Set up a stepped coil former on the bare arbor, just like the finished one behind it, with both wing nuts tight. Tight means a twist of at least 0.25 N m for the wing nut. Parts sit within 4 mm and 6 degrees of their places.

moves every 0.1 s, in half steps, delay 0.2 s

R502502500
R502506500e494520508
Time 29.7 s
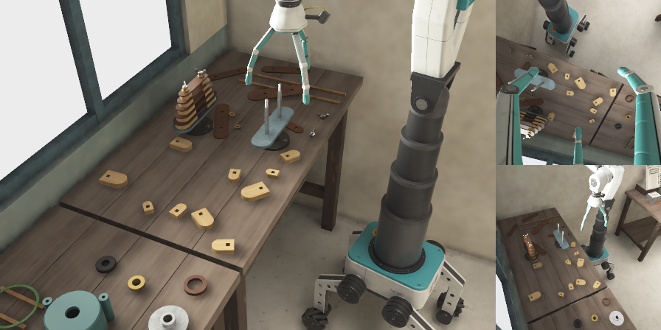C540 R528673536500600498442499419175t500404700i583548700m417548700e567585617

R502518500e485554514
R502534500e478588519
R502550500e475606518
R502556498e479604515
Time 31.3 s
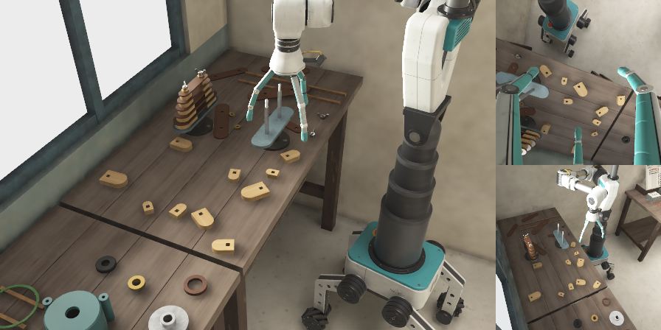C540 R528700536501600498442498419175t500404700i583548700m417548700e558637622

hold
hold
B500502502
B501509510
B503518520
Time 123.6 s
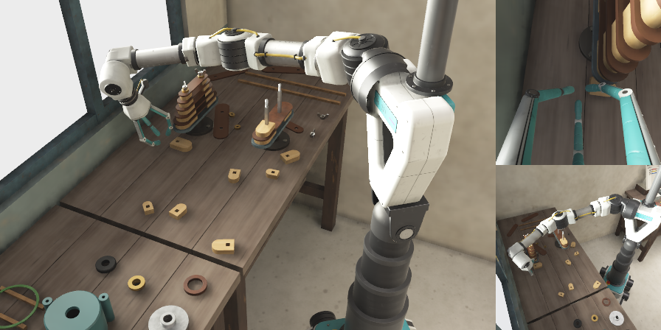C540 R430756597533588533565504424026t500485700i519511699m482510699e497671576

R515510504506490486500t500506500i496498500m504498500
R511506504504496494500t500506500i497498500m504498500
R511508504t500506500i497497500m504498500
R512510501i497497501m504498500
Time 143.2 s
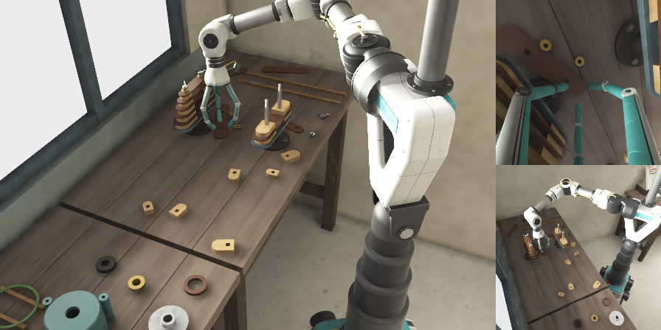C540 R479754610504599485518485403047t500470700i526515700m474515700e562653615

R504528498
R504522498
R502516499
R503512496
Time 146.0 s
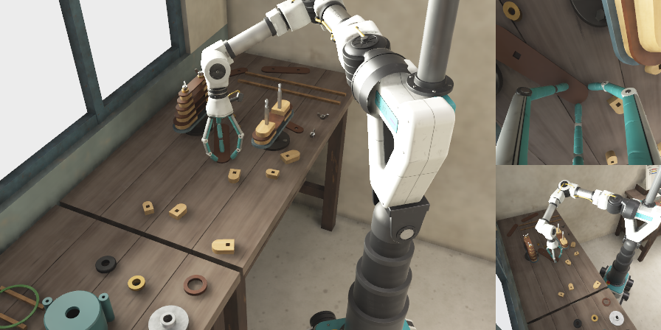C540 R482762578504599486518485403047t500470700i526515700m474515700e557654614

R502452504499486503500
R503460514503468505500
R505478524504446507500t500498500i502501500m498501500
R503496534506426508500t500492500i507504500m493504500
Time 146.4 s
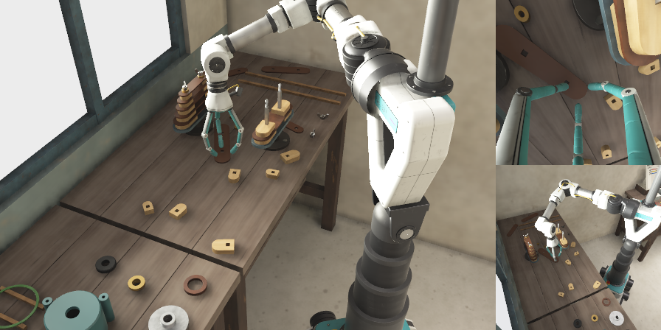C540 R482756579504599485523485404047t500470700i526515700m474515700e559654615

R505502538507414510500t500487500i511507500m489507500
R504502540507408510500t500487500i512507500m488507500
R504500540507406510500e515502504
R507500541509404509500e513504503
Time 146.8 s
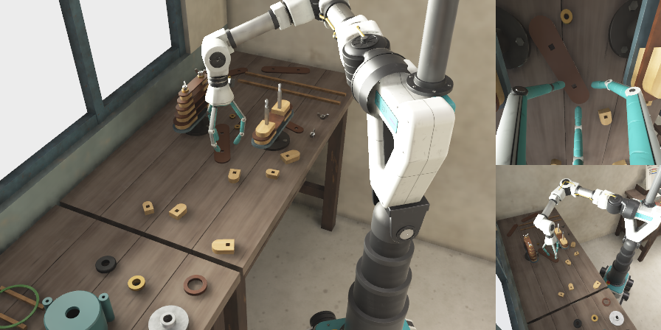C540 R482755586504599491564490424068t500459700i535520700m465520700e561653615

R507500541508406507500e517502503
R506500539509414505500
R505500533508424503500
R503500521505446502500
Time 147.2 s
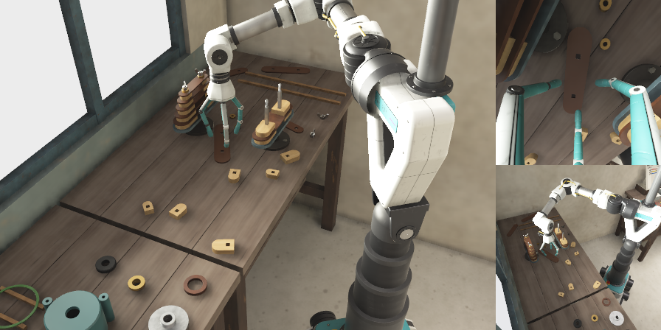C540 R482754594503600497596497472080t500454700i540523700m460523700e564653615

R504500512503468501500
R504500504503486501500
R503500501
hold
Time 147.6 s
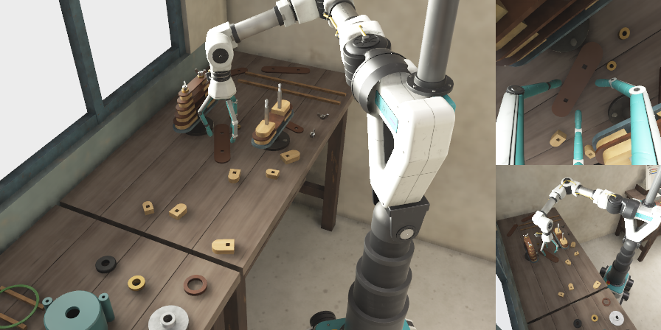C540 R481754598502600501600498503080t500454700i540523700m460523700e565653615

hold
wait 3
R502516499
R502530499498498501500
R502540499
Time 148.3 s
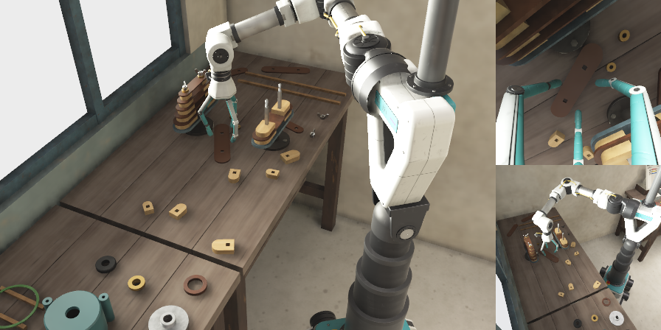C540 R481754598502600502600498504080t500454700i540523700m460523700e565652615

R501538497
R503530496
R503520496
R501510497
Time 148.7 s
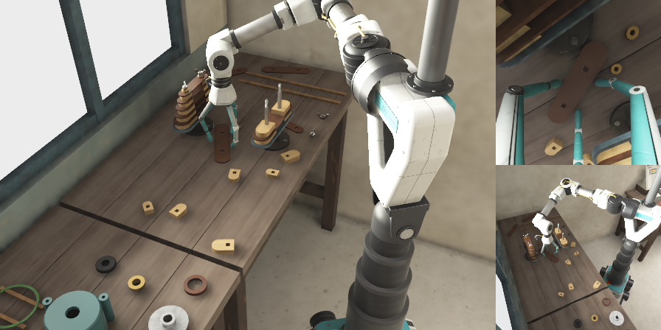C540 R481761598502600501600498505080t500454700i540523700m460523700e563653615

hold
hold
Rt500503500i498498500m502499500
Rt500509500i493495500m507496500
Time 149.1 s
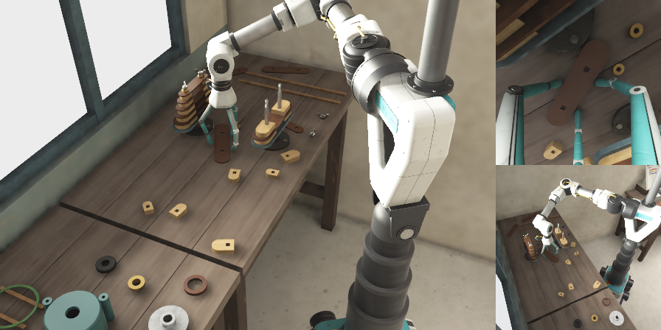C540 R481763598502600501600498505080t500454700i540524699m460523700e562653615

Rt500512500i490494500m510494500
Rt500512500i490494500m510494500
Rt500502500i499499500m501499500
Rt500505498i496496499m504496499
Rt500507498i494495498m506494498
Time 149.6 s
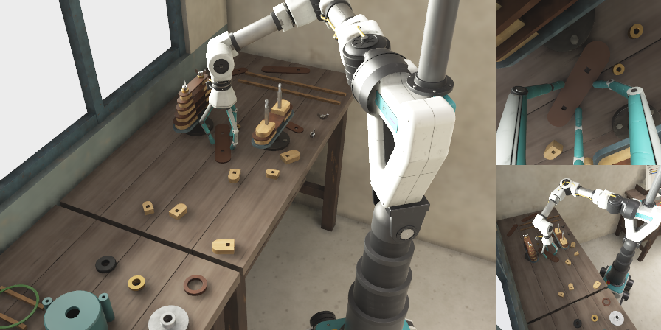C540 R481763598501600501600499505066t500461700i534521700m467521700e562653615

Rt500509498i493494498m508494498
R504500498t500508499i494494499
hold
R502500499
R502500499
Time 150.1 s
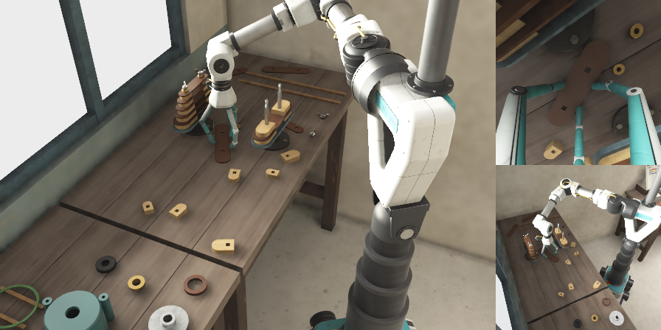C540 R481762598501600501600499505059t500463699i530520698m471520698e562653615

R502498499
R502494499
R502492499
R501486497
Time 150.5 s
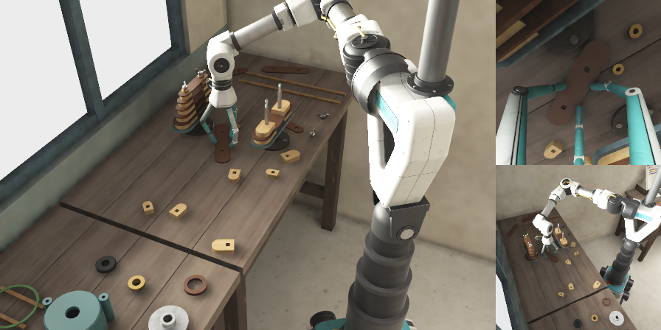C540 R481762598501600501600499505055t500465699i528519698m473518698e562653615

R503480496
R502474499
R502470499
R502472499
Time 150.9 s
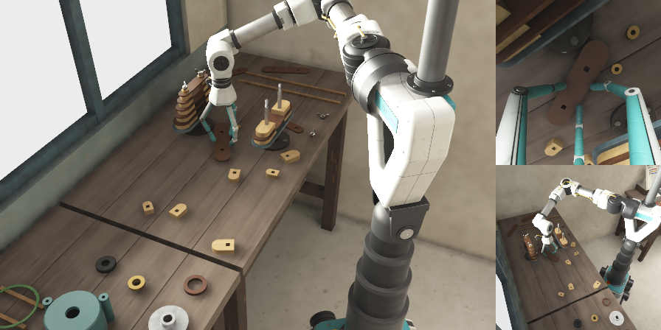C540 R481760598501600501600499505054t500465699i528518698m473518698e563653615

R501476497
R504486498
hold
hold
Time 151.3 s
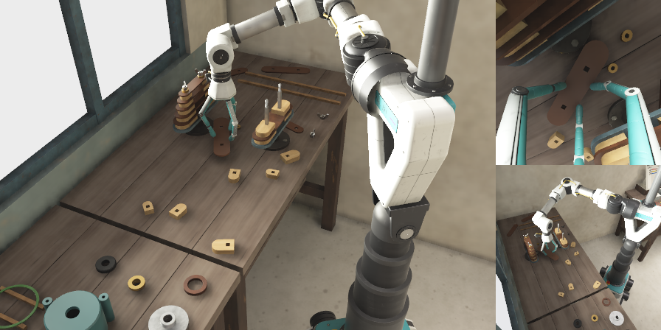C540 R481755598501600501600499505054t500465699i528518698m473518698e565652615

hold
R504498500
R507498505
R516498519
R526500534e528502502
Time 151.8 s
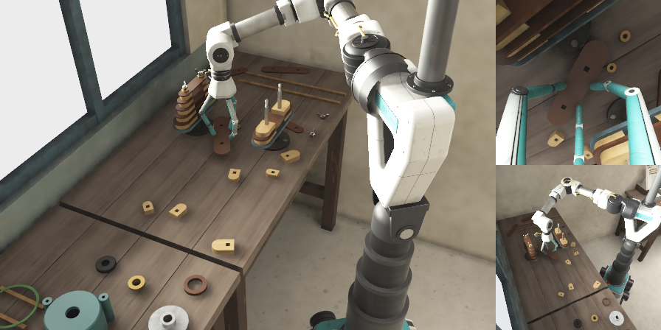C540 R481754598501600501600499505054t500465699i528518698m473518698e565652615

R536500551
R541500560
R544500565
R540502563502500499500
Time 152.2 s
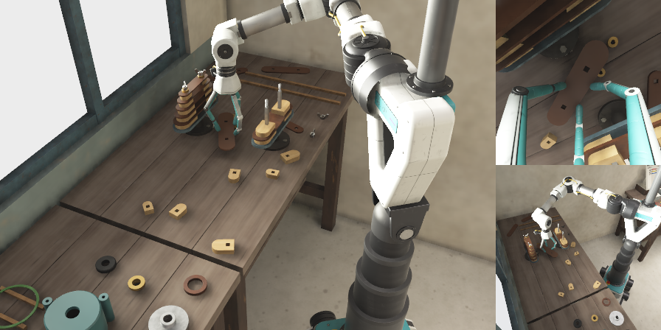C540 R486754605501600501600499505054t500465699i528518698m473518698e570652616

R535508552
R525514537
R517516521
R510518511
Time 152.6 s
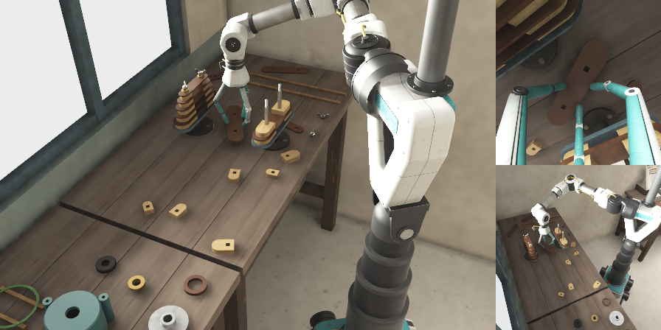C540 R492755616502600501600498505054t500465699i528518698m473518698e576650616

R505516502
R502516499
R501512497
R502508499m501497500
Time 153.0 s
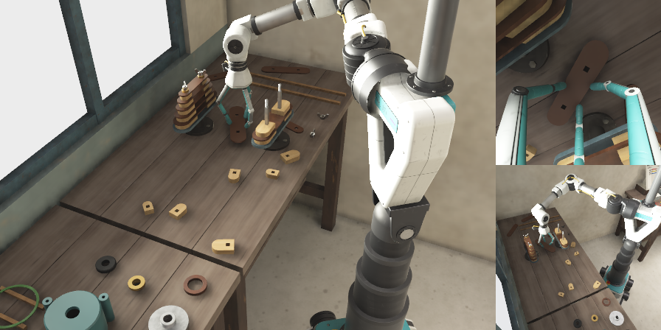C540 R494758619502600501600498505054t500465699i528518698m473518698e577650616

R502504499t500500499i502500500m497499500
Rt500493500i509503501m490503501
Rt500488501i513506501m486506501
Rt500489501i511506501m489506501
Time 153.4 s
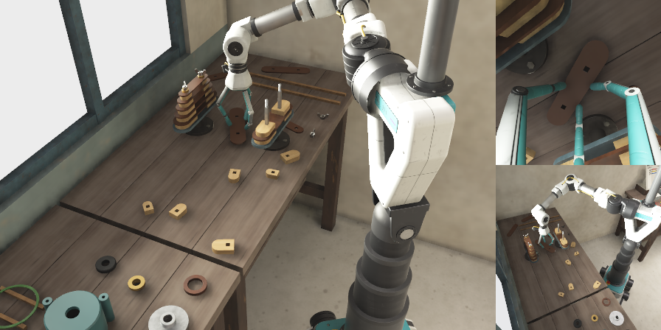C540 R494759619502600501600498505056t500464698i529518698m472518698e576650616

hold
Ri502501500
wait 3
R502510499
R500518500500502500500
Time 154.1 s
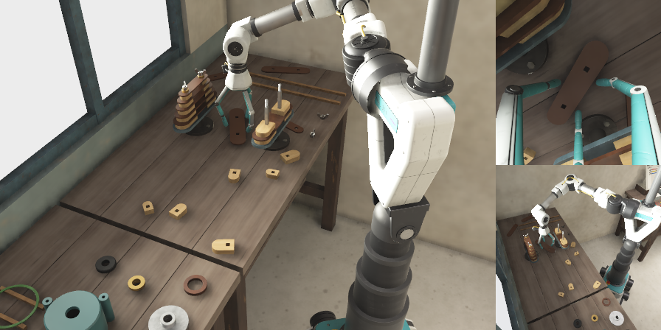C540 R493759619502600501600498505083t500452699i542524700m459524700e576650616

R500518500
R499512498
hold
hold
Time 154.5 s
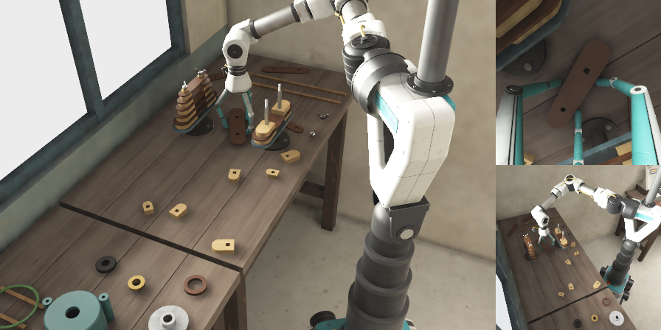C540 R493762619502600501600498504083t500452699i542524700m459524700e575650616

hold
Rt500506500i495497500m505497500
Rt500511500i490494500m509495500
Rt500504500i495497500m505497500
Rt500505499i493496499m507495499
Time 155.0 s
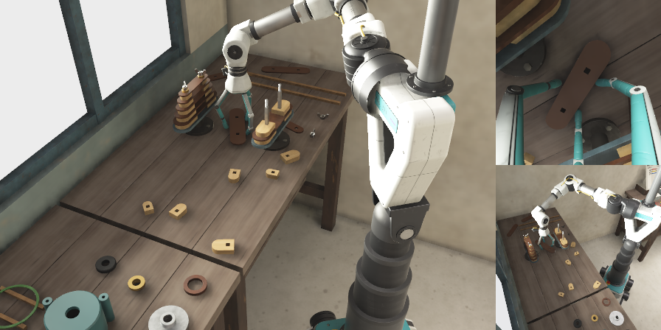C540 R493762619502600501600498504076t500456699i539523700m462522700e575651616

Rt500507499i493495499m507494499
Ri494495499m506495499
Rt500507499i497495499
Rm503495499
R502496499i498495499
R502490499e509506500
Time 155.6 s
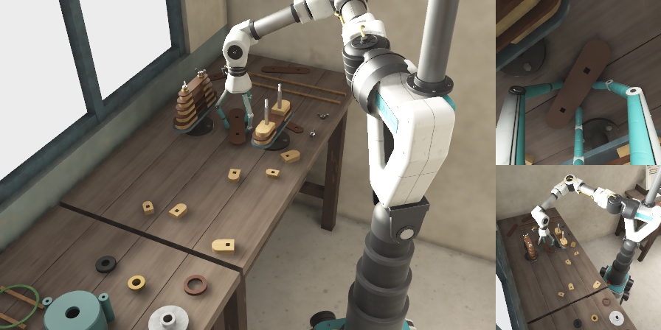C540 R493762619502600501600498504065t500459699i532520699m468520699e575651616

R502480499
R504470498i499495499m502494499
R504462498
R502456499
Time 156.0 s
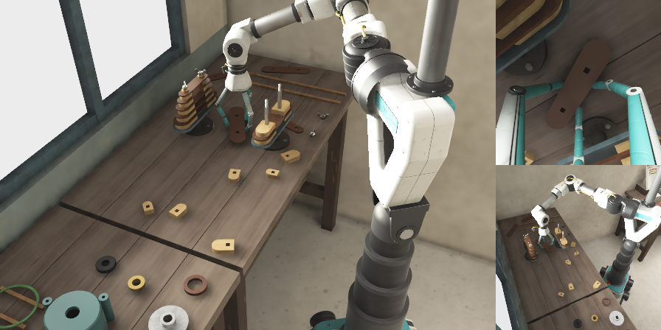C540 R493760619502600501600498504065t500459699i533520699m468520699e576651616

R502462499
R502478499i499495500m501494500
hold
hold
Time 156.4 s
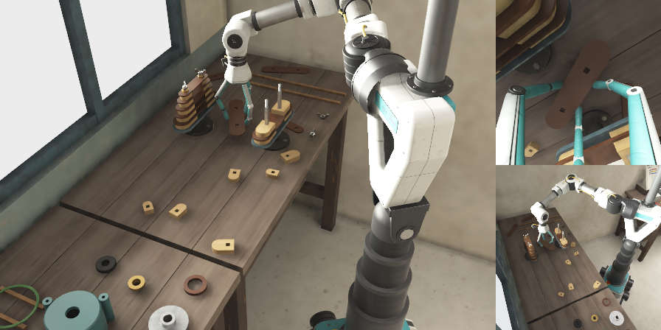C540 R493753619502600501600498504065t500459699i533519699m468519699e578650616

hold
R501490497
R501476497
R503446496
R505420493500502500500e521498498
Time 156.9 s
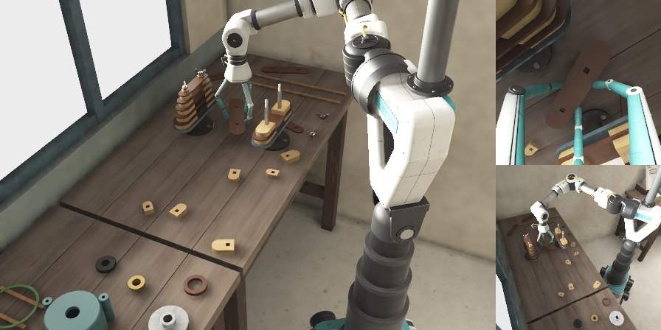C540 R493753620502600501600498504065t500458699i533519699m467519700e579650616

R511400486501508502500e528500497
R519392475500518500500
R540388451500536500500
R560390428500550500500
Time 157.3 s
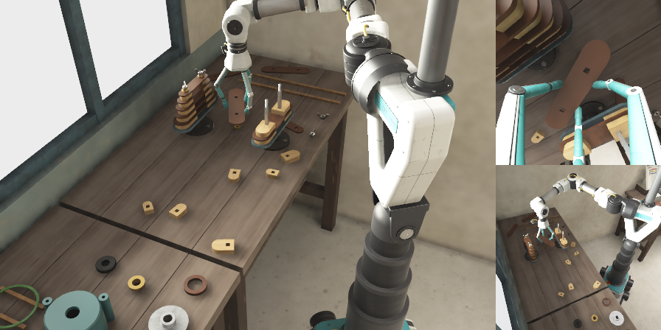C540 R494740619501600501600499502065t500458699i533519699m468519700e583649615

R572396415500558500500
R570410416500558500500e560494486
R551446437499544498500
R531478460497526499500
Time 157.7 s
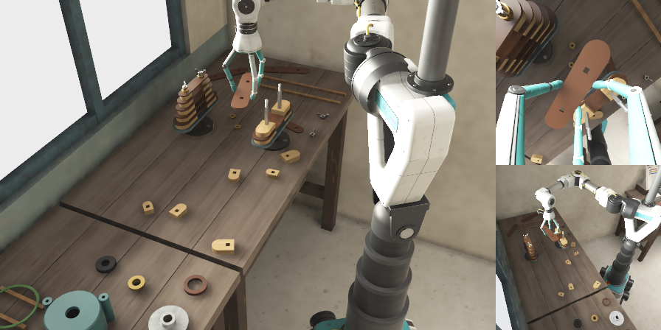C540 R503720608501600501597500476065t500458699i533519699m468519700e593647613

R515500481497512499500
hold
hold
hold
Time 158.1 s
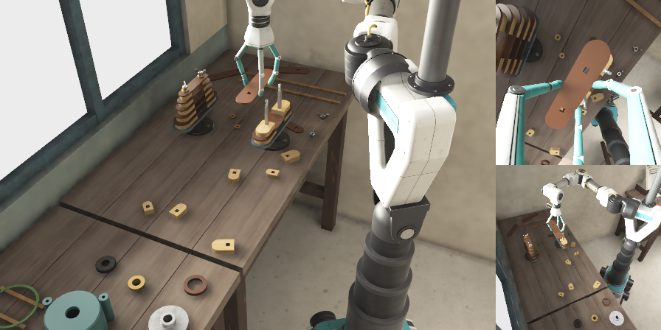C540 R511713600501600501590500456065t500458699i533519699m468519700e600646612

hold
hold
hold
hold
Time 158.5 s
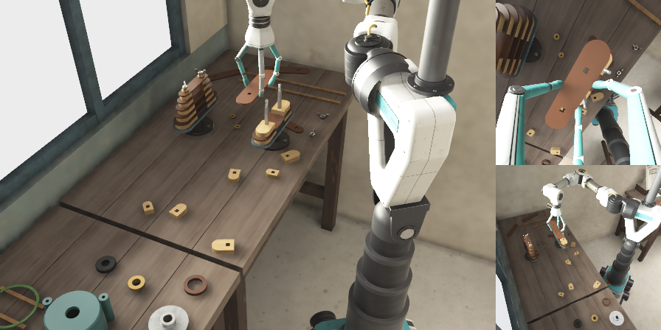C540 R511714600501600500590499456065t500458699i533519699m468519700e600646612

hold
R499500498
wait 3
R506502495
R514502493
R530506492
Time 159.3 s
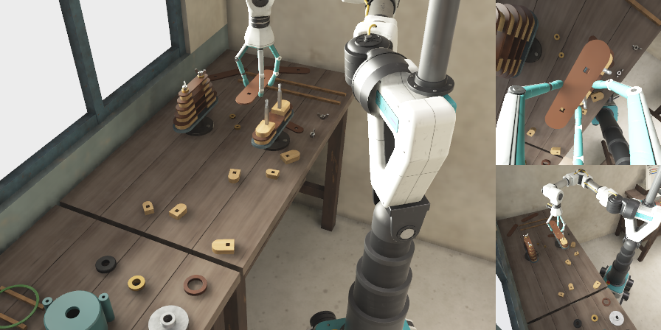C540 R510714600501600500590499456065t500458699i533519699m468519700e599646612

R546508493
R556508492
R557508494
R544506494e545508482
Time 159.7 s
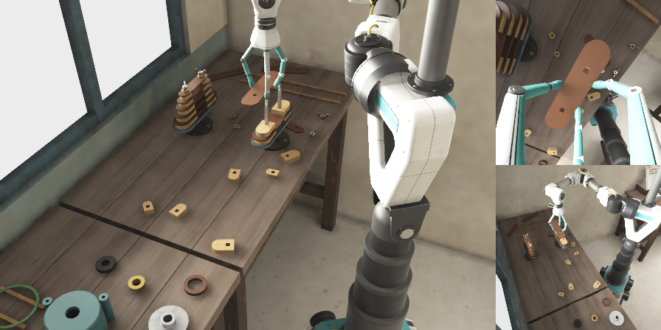C540 R516715599501600501590499456065t500458699i533519699m468519700e604646611

R527504496e528508488
R512502496
hold
hold
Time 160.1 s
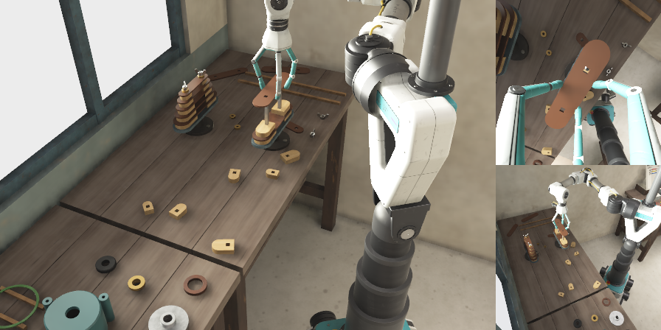C540 R523716599501600501590500456065t500458699i533519699m468519700e612646607

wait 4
R502504499
R502506499
R502510499
R499514498
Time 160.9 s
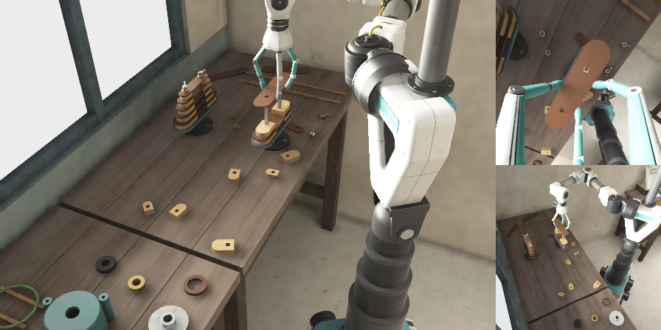C540 R524716599501600500590499456065t500458699i533519699m468519700e613646607

R499518498
R499520498
R499522498
R501526497
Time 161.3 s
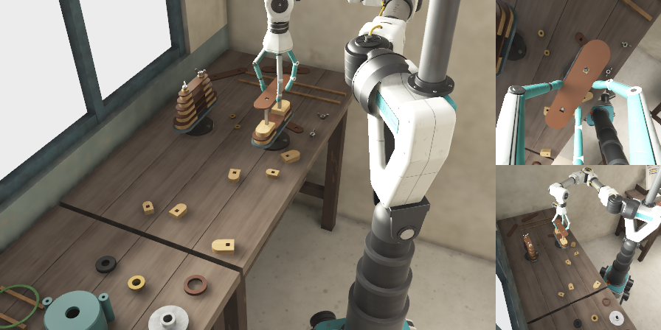C540 R524718599501600500590499456065t500458699i533519699m468519700e613646607

R499528498
R501532497
R501546497501500502500e498512501
R501560497e498514501
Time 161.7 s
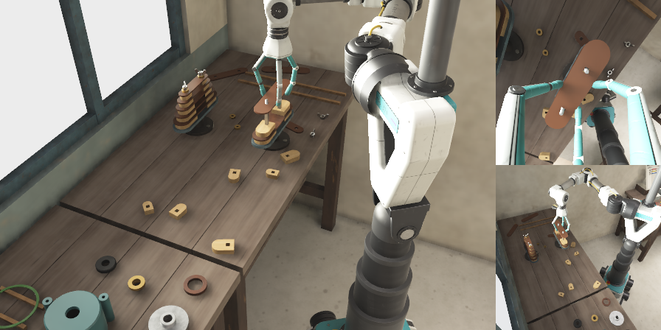C540 R524722599501600500590499456065t500458699i533519699m468519700e613646607

R501566497e495514503
R501564497e493510504
R501550497e495510503
R501536497t500506500i499496500m501496500e495504503
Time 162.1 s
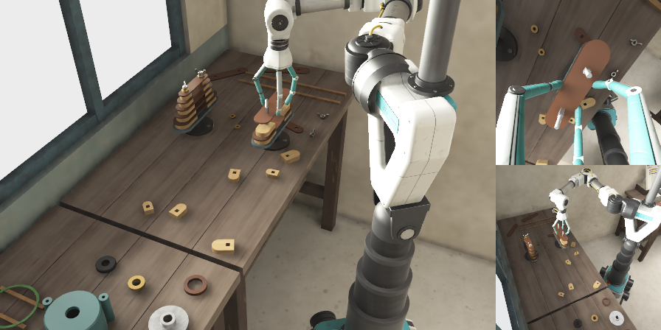C540 R524732599501600501590500456065t500458699i533519699m468519700e613648607

Rt500502500i500499500m500499500e498506501
R501508497500500500500t500499500i501500500m499500500
Ri501501500m499501500
Rt500499500i502501500m498501500
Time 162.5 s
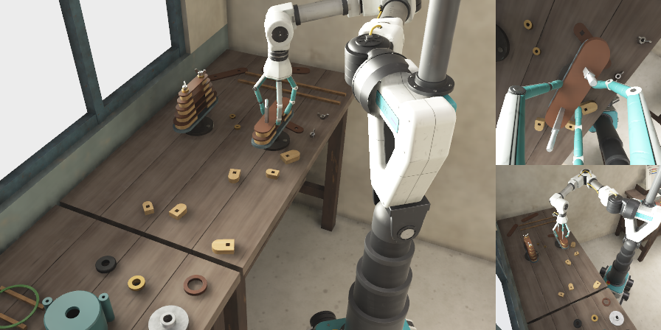C540 R524739599501600501590500456066t500458700i533519699m467519700e612649608

Rt500498500i503501500m497501500
Rt500494500i507503500m493503500
Ri506503500m493504500
Rt500498500i505503500
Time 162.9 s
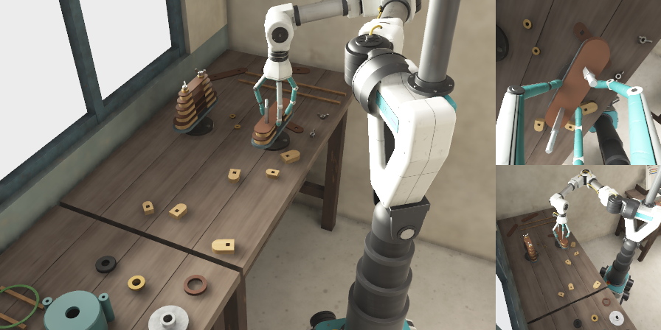C540 R524740599501600500590500456070t500456700i535521699m466520700e612649608

hold
hold
hold
R500490500
R502478499
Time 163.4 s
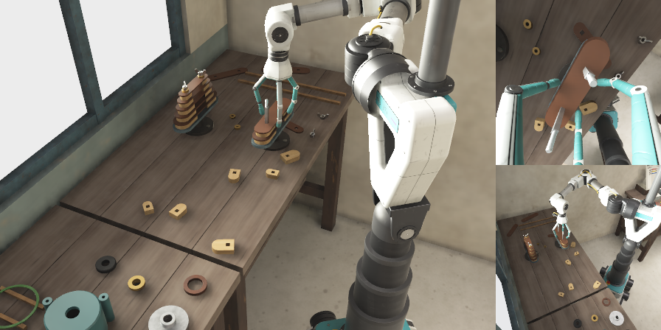C540 R524739599501600501590500456083t500451700i542524699m459524700e612649608

R504466494500508500500
R507462483500520500500
R512472465500544500500
R518486451499564498500t500503500i498499500m502498500e509498496
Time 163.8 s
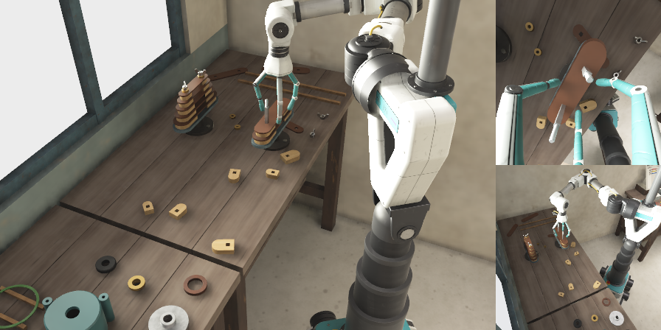C540 R524735599500600501589500454083t500451700i542524699m459524700e613649607

R521496438499582498500t500508500i493496500m507495500e507502496
R523500433499590498500t500501500i499499500m501499500e505504497
R524508430499594498500t500505499i493496499m507496499e504502498
R524518432499594498500t500503500i498499500m502499500e502504499
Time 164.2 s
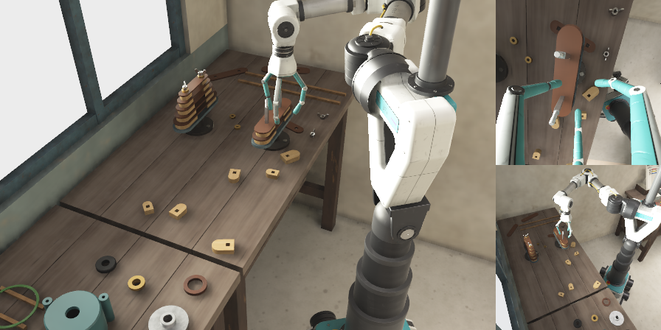C540 R528732590501600500563499422073t500457700i538522699m463521700e615648606

R522546440499586498500t500505500i496498500m504498500e497508504
R515574450499572498500t500504501i497498501m503499501e485512510
R510592466497548499500t500503500i496497500m505497500e478514511
R504592480500526500500t500506499i492495499m508495498e473510513
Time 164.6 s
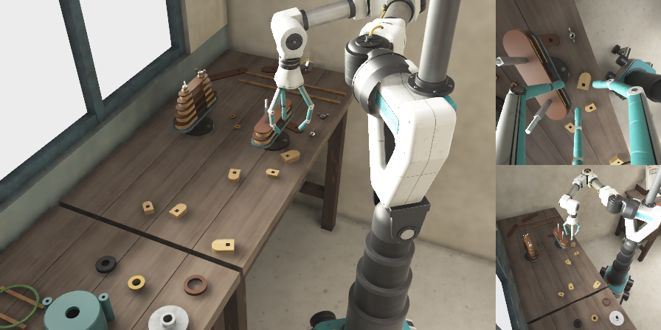C540 R533737579501600499512499401066t500461699i534520699m466519699e615648606

R503572492500510500500t500502500i498499500m502499500e482510509
R500546496t500499500i501501500m497502500
R501522497t500498501i503502501
R499508498t500499500m498501500
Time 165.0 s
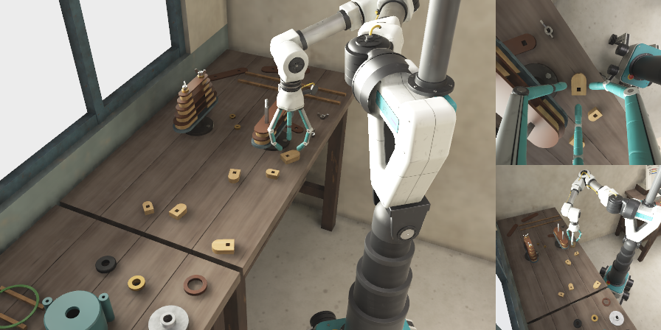C540 R534752575502600499496499400054t500465699i529516699m472516699e610651609

hold
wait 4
R501518497
R503532496
R503542496500502500500
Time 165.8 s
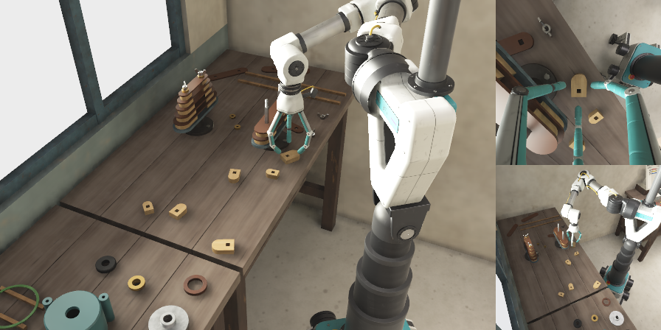C540 R534754575502600499496499400059t500464699i531518700m469518699e609651609

R500540496
R499532498
R500524500
hold
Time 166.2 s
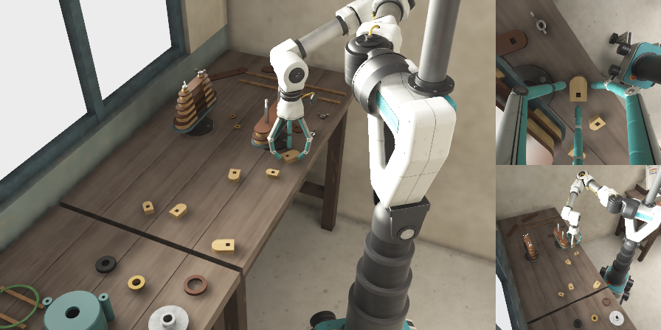C540 R534760575502600498495498400059t500464699i531518700m469518699e606652610

R501506497
hold
Rt500503500i497499500m502499500
Rt500508500i492496500m507496500
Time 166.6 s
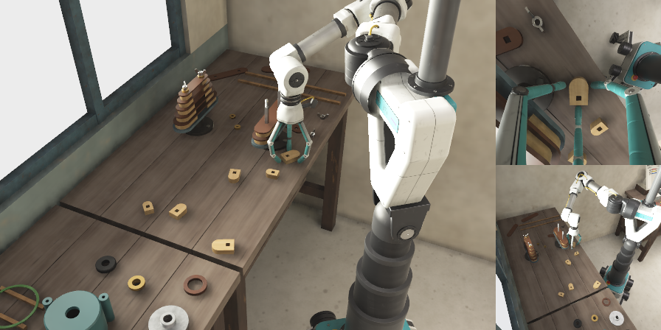C540 R534763575502600498495499400059t500464699i531518700m469518699e605652611

Rt500512500i489494500m510494500
Rt500512500i490494500m510494500
Rt500502500i497498499m502499500
Rt500504498i493495497m505497498
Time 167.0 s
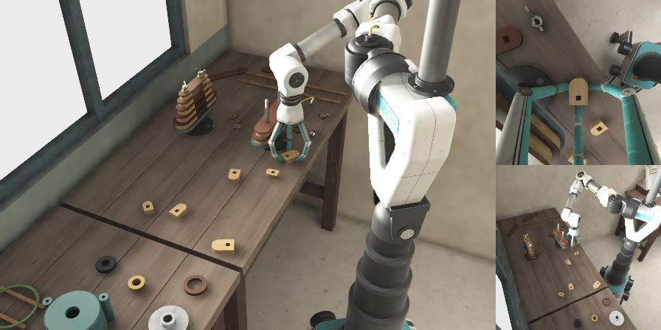C540 R534763575501600498495498400042t500473700i524514700m476514700e605652611

Ri492495497
Ri494495498
Rm502499500
R501494497
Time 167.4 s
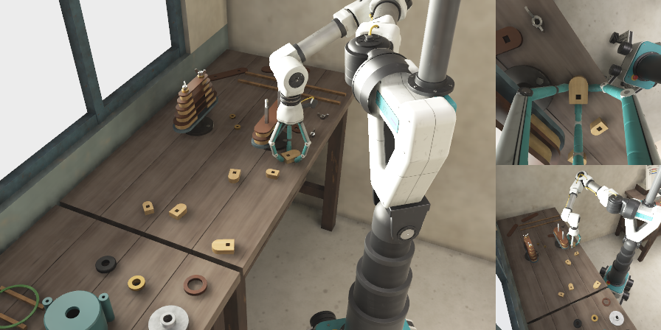C540 R534763575501600498495498400039t500473699i522515699m479512699e605652611

R501486497i496493498m501500500e515504495
R501474497
R499468498
R500460500
